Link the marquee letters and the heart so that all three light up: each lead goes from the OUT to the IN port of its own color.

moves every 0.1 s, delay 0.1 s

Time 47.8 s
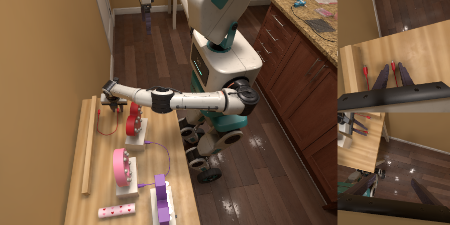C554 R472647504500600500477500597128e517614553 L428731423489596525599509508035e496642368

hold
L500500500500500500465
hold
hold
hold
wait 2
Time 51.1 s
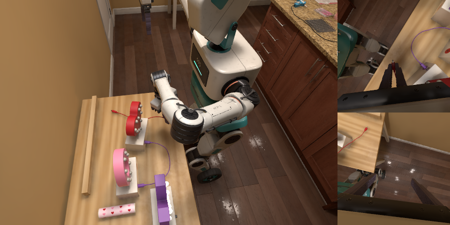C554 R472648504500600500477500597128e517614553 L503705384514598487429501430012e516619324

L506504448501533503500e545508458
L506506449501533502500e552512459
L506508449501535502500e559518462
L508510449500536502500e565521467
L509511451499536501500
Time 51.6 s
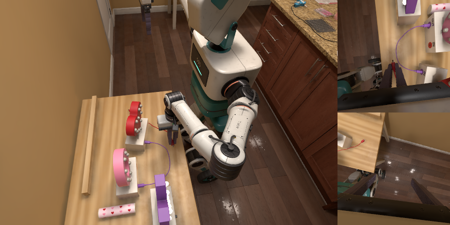C554 R472648504500600500477500597128e517614553 L507708353497599487400496494012e551628297

L508511454499537501500
L507512457498537501500
L507512458498536501500
L507513460497537501500
L508513461497537501500
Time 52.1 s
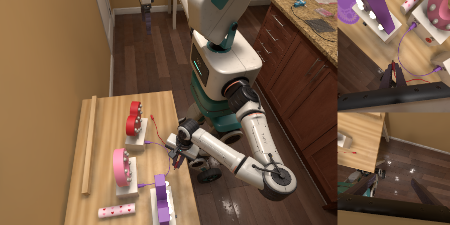C554 R472648504500600500477500597128e517614553 L511714331488599491416494553012e580640292

L509512462496536502500
L510512464495534503500
L508510466494530504500e534517515
L504508470495525504500
L500506475496519503500
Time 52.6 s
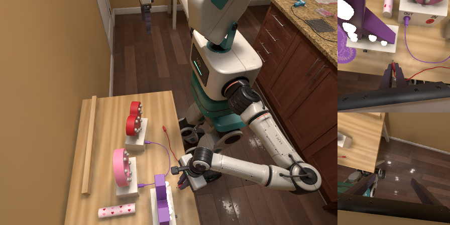C554 R472647504500600500477500597128e517614553 L516720311478597495465497594012e604651299

L500504481496513502500
L499501490498507501500
hold
hold
L500500500
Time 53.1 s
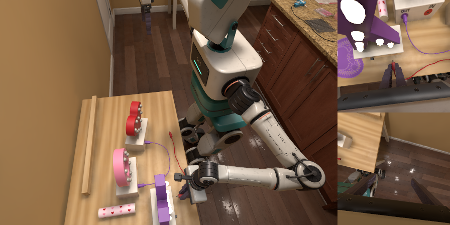C554 R472648504500600500477500597128e517614553 L516722303474596496486500599012e608653301

L499500500
L495500501
L491500502500501500500
L490501501
L490501500
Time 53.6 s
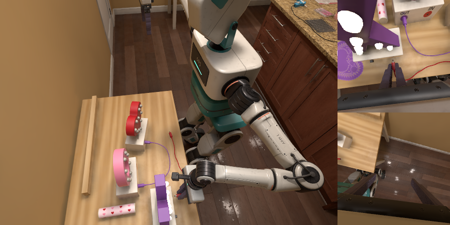C554 R472648504500600500477500597128e517614553 L513722303474596496486501599012e606652300

L491501500
L491501499
L490501499
L489501499
L490501499
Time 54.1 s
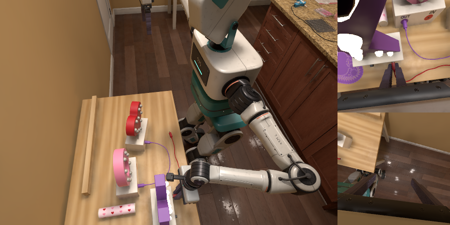C554 R472647504500600500477500597128e517614553 L510722303475597496486501599012e601649297

hold
hold
L497500500
L500499500500500502523
R499500500
hold
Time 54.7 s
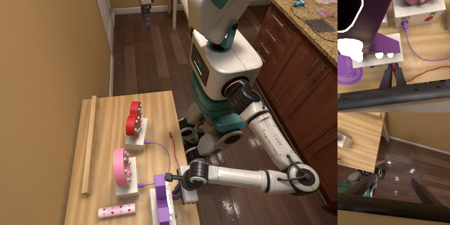C554 R472648504500600500477500597128e517614553 L509722303475597496486500599012e600649297

hold
L501499501500501500500
L506490504500502500500
L510481510500504500500
L512479525500508500500e510508505
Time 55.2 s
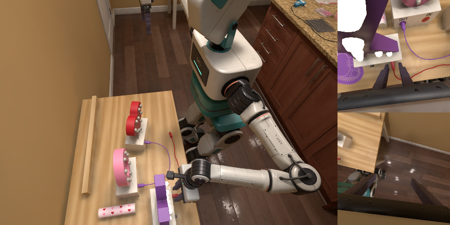C554 R472648504500600500477500597128e517614553 L510719304474596496488500599035e602650297

L510481539500511500500e504507503
L505487549500514499500e492500497
L498493553500517499500
L491498554500520499500
L486499553501522499500
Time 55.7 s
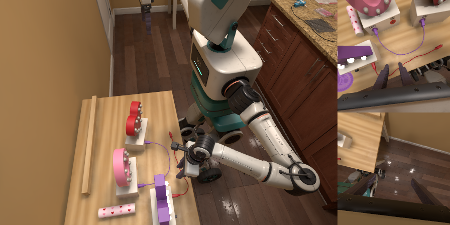C554 R472648504500600500477500597128e517614553 L512712330474597503518502598035e597648295

L483501553501524499500
L482502554501526500500
L485503555501527500500
L489504555501528500500e437477506
L494507553500527500500
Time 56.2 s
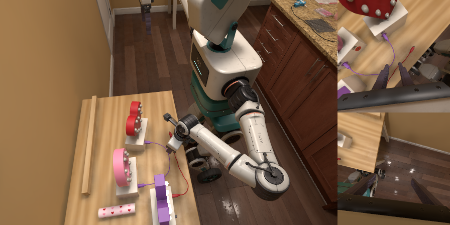C554 R472647504500600500477500597128e517614553 L504713357480597513558501582035e571637292

L499509548500524500500
L503512541501520500500
L504514533501516500500
L504514523501511500500
L502513514501507501500
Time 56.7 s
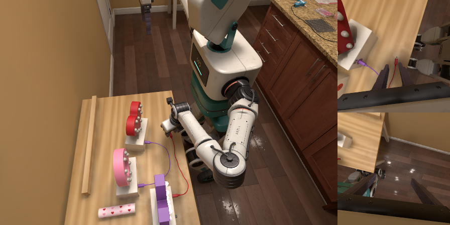C554 R472648504500600500477500597128e517614553 L505720380487597520585501552035e540632300

L501509506
L501503502501501500500
hold
hold
L499509500
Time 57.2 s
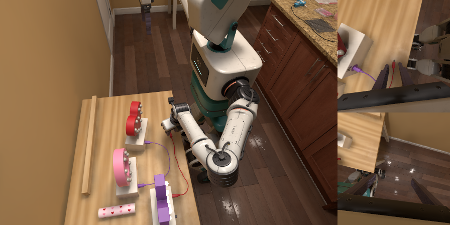C554 R472648504500600500477500597128e517614553 L506722382487597521587501550035e539634300

L499518500500501500500e493507504
L500520500e494507502
L500517500
L500512500
L500507500
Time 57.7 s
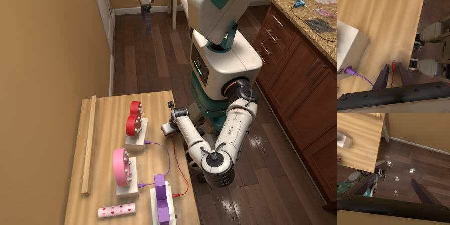C554 R472647504500600500477500597128e517614553 L505730382488597521587500549035e537637301

L500503500
hold
hold
L500501500500500500465
hold
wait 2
